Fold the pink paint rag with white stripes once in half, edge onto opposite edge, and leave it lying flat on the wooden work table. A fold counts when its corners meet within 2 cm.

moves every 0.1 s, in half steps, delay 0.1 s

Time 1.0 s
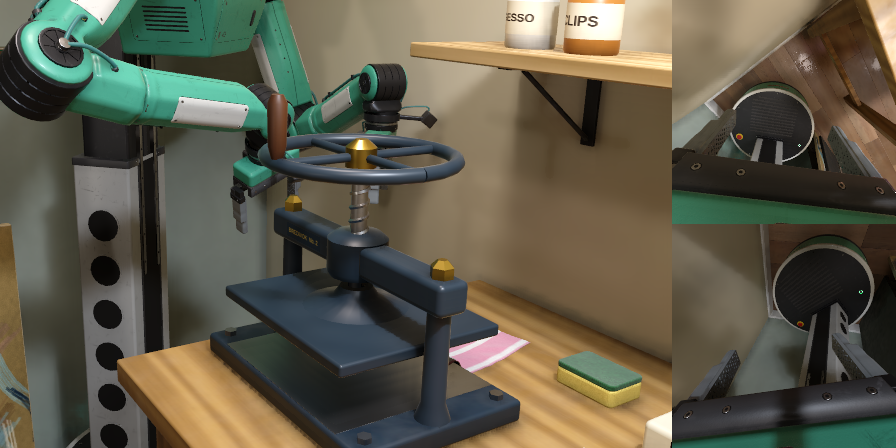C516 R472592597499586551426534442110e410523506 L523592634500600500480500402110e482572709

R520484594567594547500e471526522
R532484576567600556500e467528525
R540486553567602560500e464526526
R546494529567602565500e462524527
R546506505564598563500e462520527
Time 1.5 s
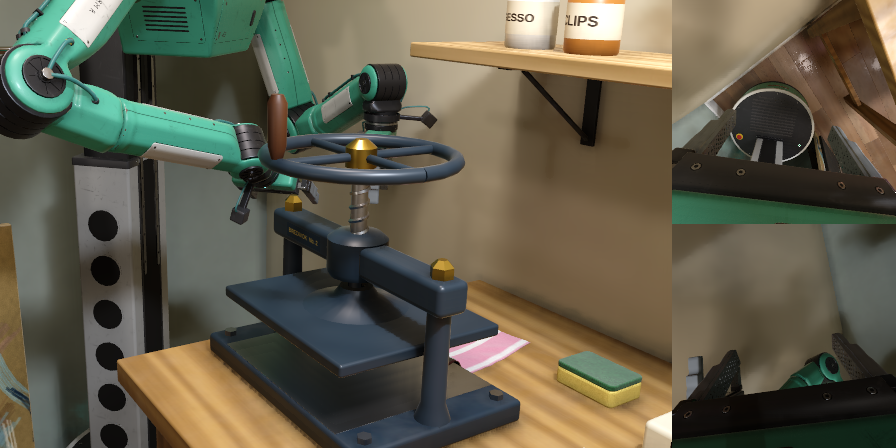C516 R480589617529550582407494537110e401531512 L523592634500600500480500402110e482572709

R544518485560596562500e461518529
R535530470555588559500
R524538460549582552500
R512542457541572545500e468512523
R503542458536562538500e471508520
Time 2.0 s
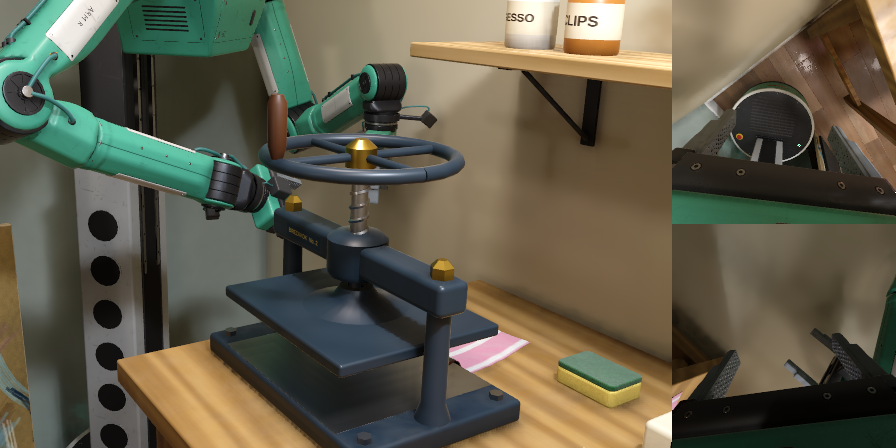C516 R490597609570539560483427566110e390535520 L523592634500600500480500402110e482572709

R499536462526550529500e480506515
R497526472517536521500e487504510
R495518482510520511500e494502504
R498506495505508504500e497500501
hold
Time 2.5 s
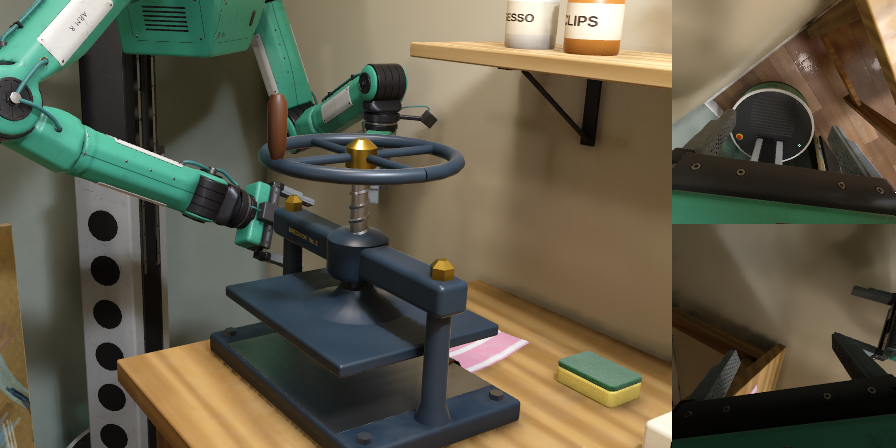C516 R489604602578543546514417554110e386536522 L523592634500600500480500402110e482572709

hold
hold
R497498501
hold
R504496502500502500500
R514492502504508500500
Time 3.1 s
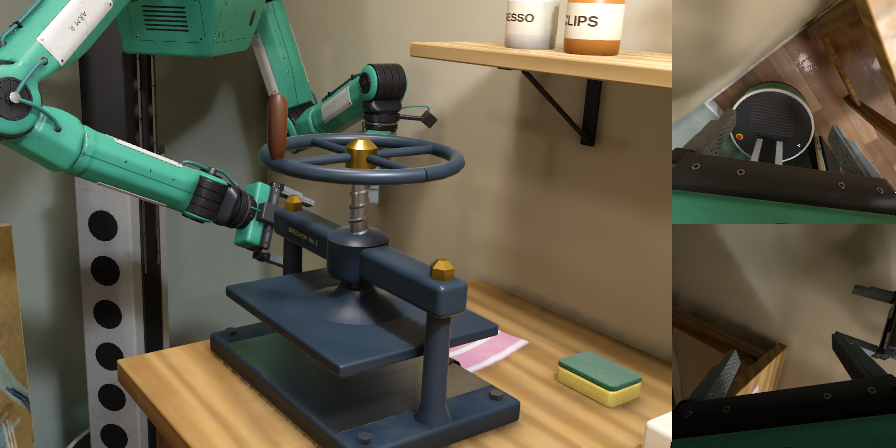C516 R489603602578543546514417555110e386536522 L523592633500600500480500402110e482572709

R529484498512518499500
R544474495519528497500
R557466490527536499500
R566460484533546499500
R571456473539554500500
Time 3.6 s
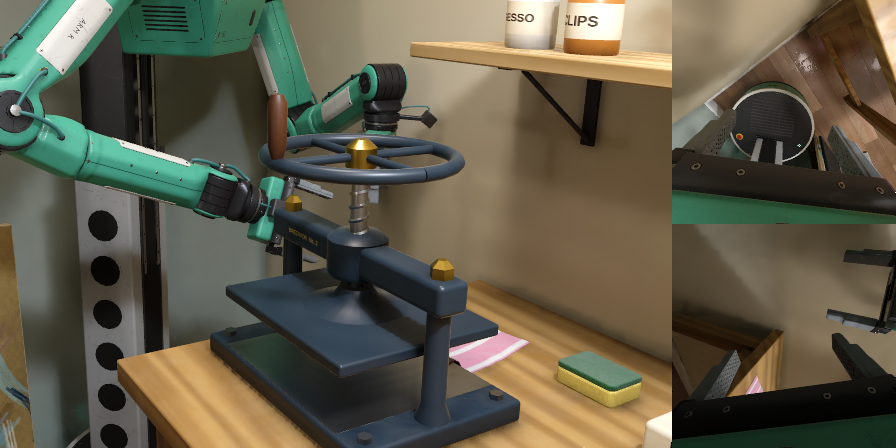C516 R499599601586537535522411539110e385542528 L523591634500600500480500402110e482572709

R571454464547558499500
R567454453553564499500
R557460445557568499500e500556588
R545468439563572502500
R532478438567572501500
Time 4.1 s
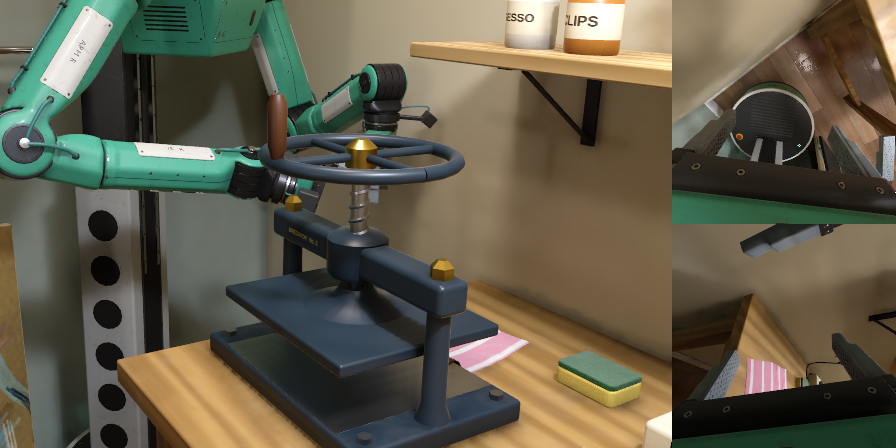C516 R517588590596529499529406482110e384556547 L523592634500600500480500402110e482572709

R516488439569572502500
R502498446569572502500
R489510456569570502500e514536616
R481518468566566503500e518528607
R474522480564562504500
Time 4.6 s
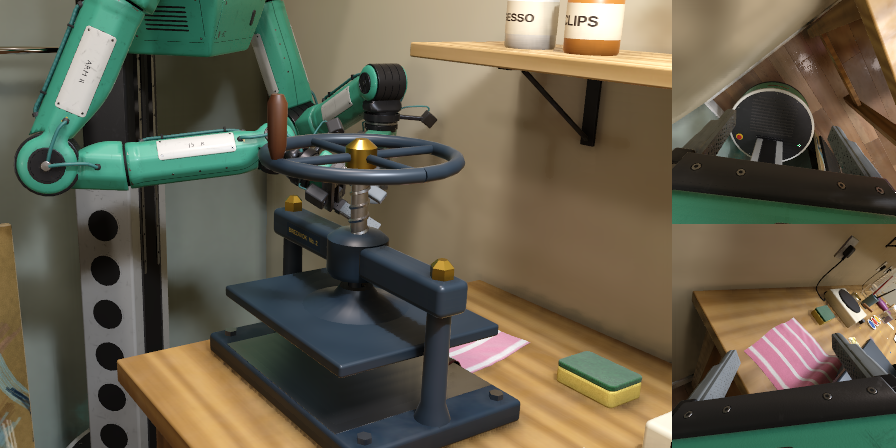C516 R521586575581545463497439420110e386568576 L523592634500600500480500402110e482572709

R471524491559556504500
R469524501555548505500
R470520509549542504500
R473518512540536504500
R477514512531528505500e516502547
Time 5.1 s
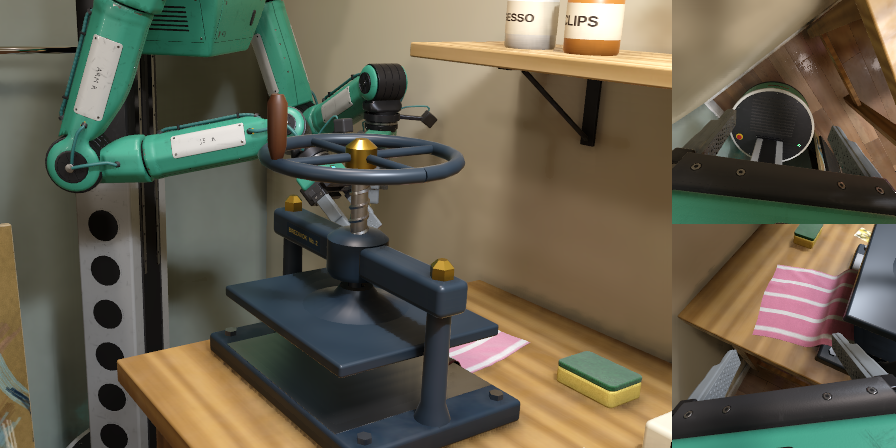C516 R514592572559570459456486411110e391571601 L523592634500600500480500402110e482572709

R484510511523520503500e513502530
R490506509514512502500
R494502504506506501500 L497498501
hold
hold
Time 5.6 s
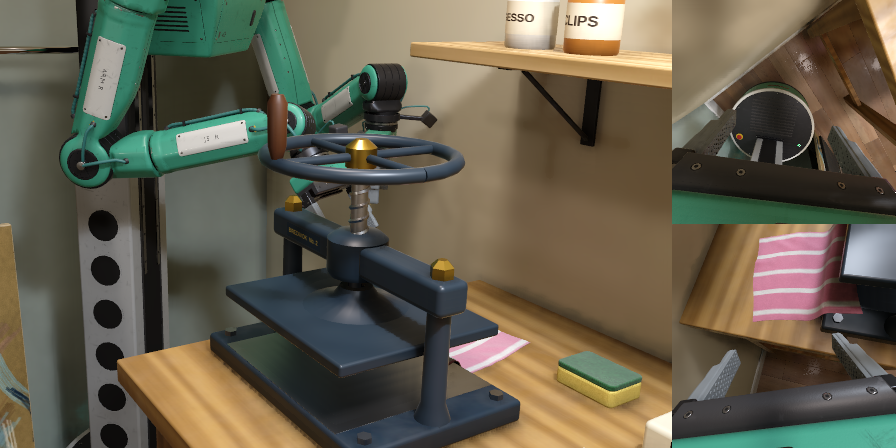C516 R510595575550579464442500419110e393571609 L523591634500600500480500402110e482572709

hold
hold
hold
R497498503
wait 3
R519506487501502503465 L494500504
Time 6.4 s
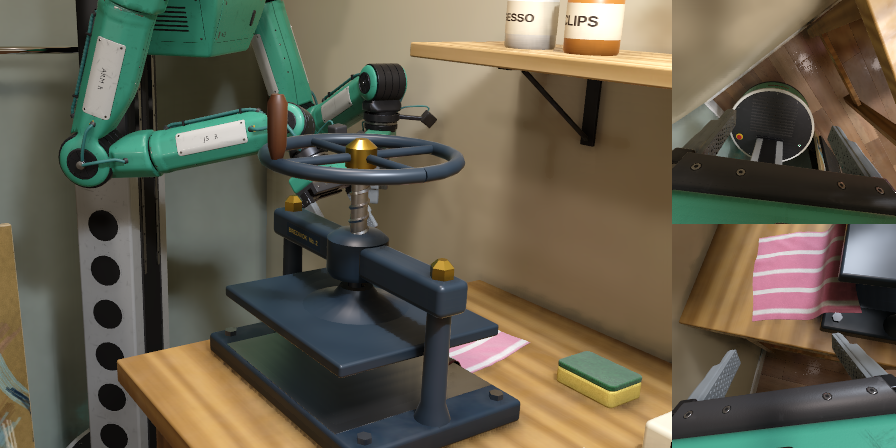C516 R510595575550578464442500419110e393571609 L523592634500600500480500402110e482572709

R539516471505506504500 L490502507
R559526461507508505500 L484506512
R567530453506510507500 L477508518
R573532449506510507500 L466510527
R570532450508510508500 L462510531
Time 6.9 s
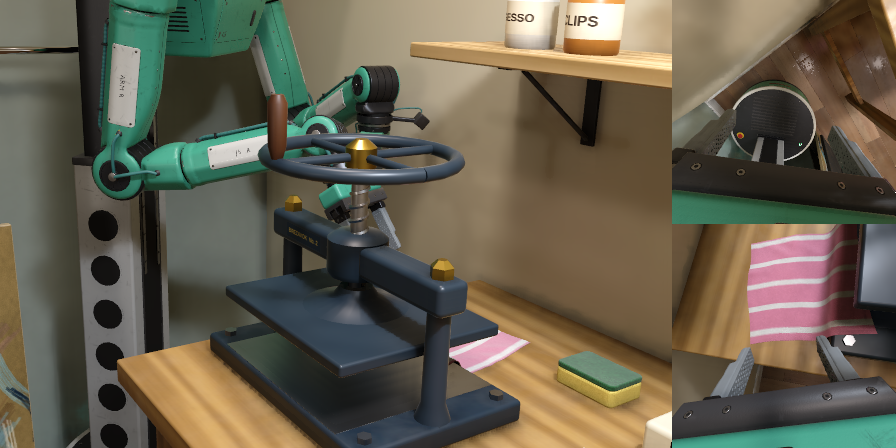C516 R524601565544582464437500423075e408575606 L520593637500600500480500402110e479573712

R570532450508510508500 L457512533
R570532450508510508500 L454516534
R566540455506508507500 L453516536
R556546462504508506500 L453516536
R533550475503504503500 L456514535
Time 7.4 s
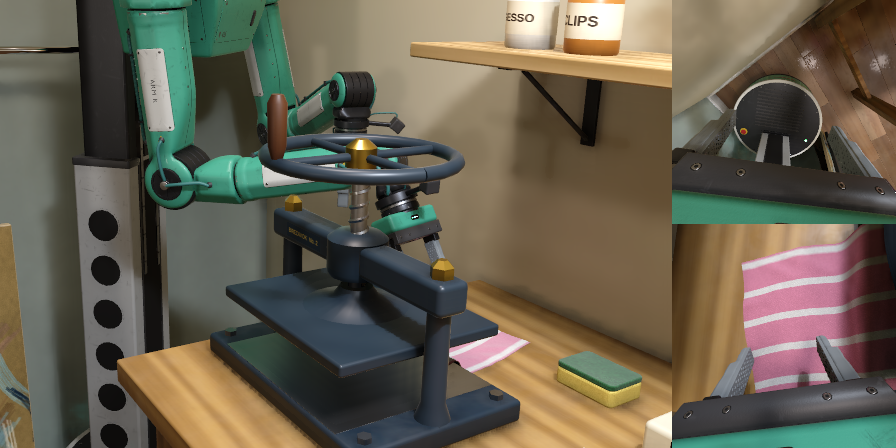C516 R542612552535587466430500428075e433577598 L508597646500600500480500402110e470575722

R511548490 L458512532
R498542499 L464510528
R497532501 L471510522
R499524502 L479508517
R499518502 L487504510
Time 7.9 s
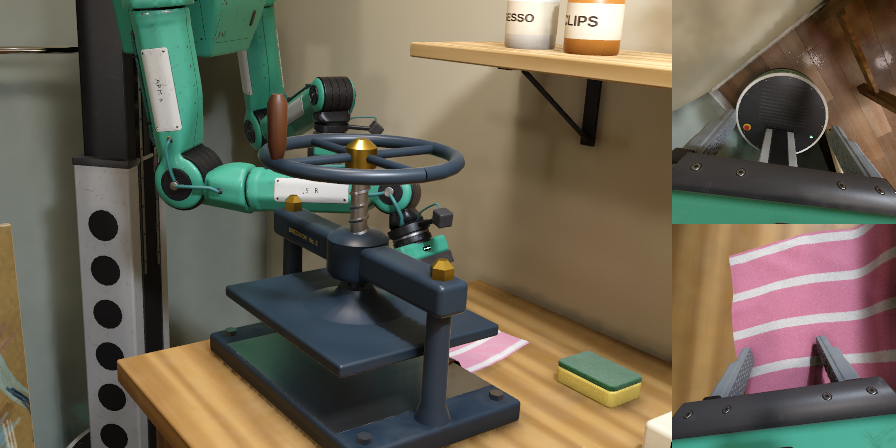C516 R545622549534588466429500429075e438576596 L499600653500600500480500402110e461575732

R497518501
hold
hold
hold
hold
hold
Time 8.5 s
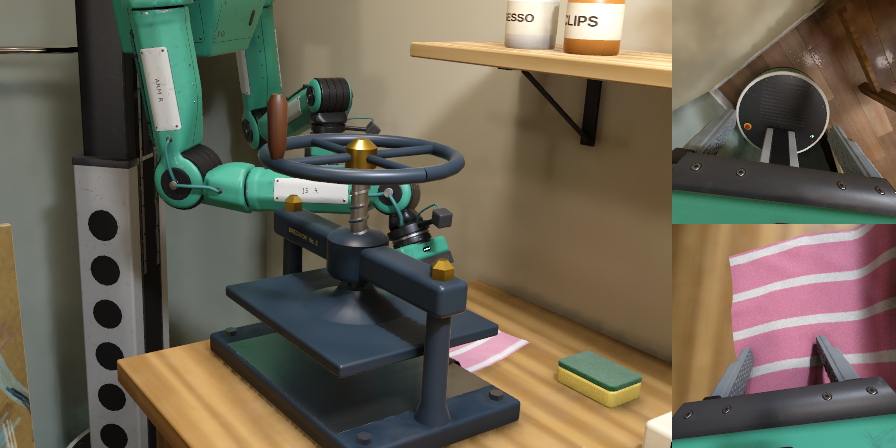C516 R545622549534587465429499429075e438576596 L498601654500600500480500402110e460575733

hold
R513516510e512498497 L499498497
R529514519504502502500e526496501
R537512525 L501498498
R538512528502504501500
R535510529503504499500
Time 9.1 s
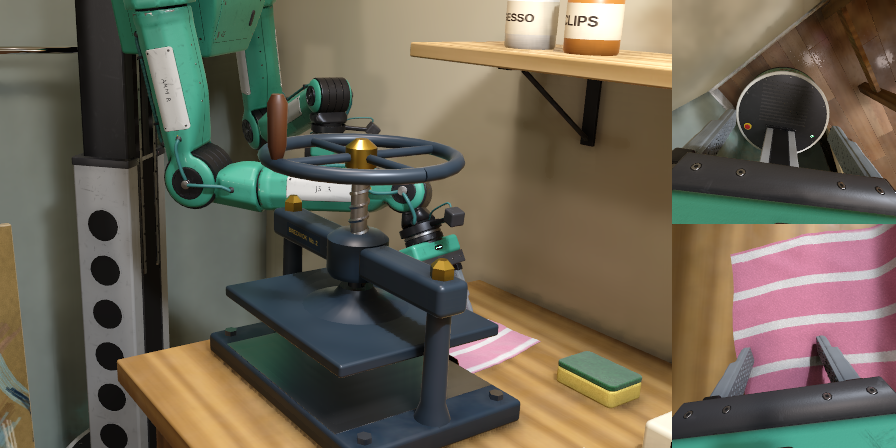C516 R552622553533587465428499431075e445575597 L498601653500600500480500402110e460575733

R534508528503504499500
R534508528502506501500
R535508529502510501500
R535508529503512499500
R534508528503512499500
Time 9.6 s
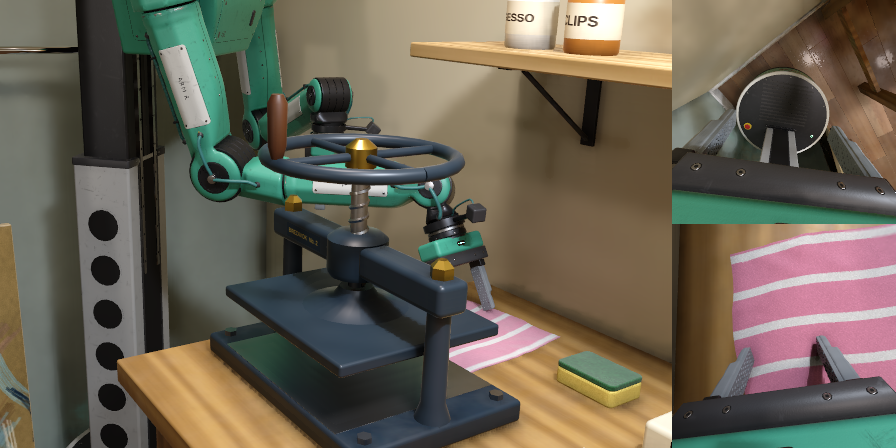C516 R561622559531588463423499436075e453573600 L498601653500600500480500402110e460575733

R534508528502512501500
R532504527503512499500e536486498
R523486521503508499500e523492484
R508464512502504501535e510498487
R488442517e493502506
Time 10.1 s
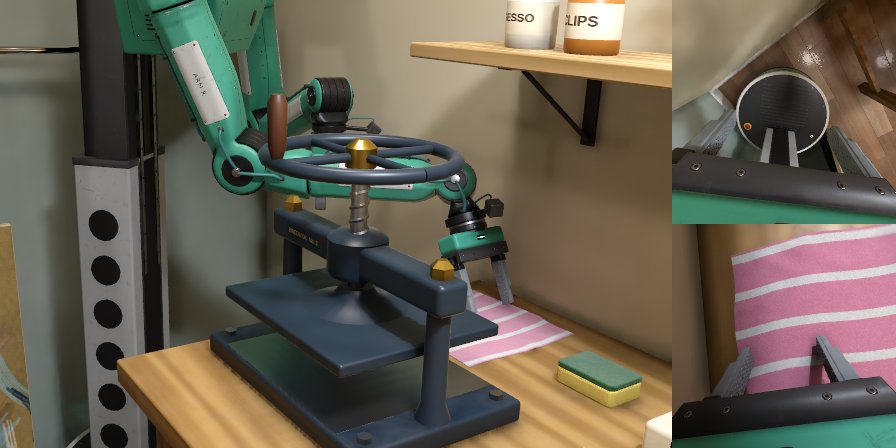C516 R569621564527588460418499443077e462570602 L499601653500600500480500402110e460575733

R468434527504500502500e477508503
R449434541505498502500e463512499
R439436549507498503500e458512510
R434434554507498505500e458510521
R437438553507498505500e464510502
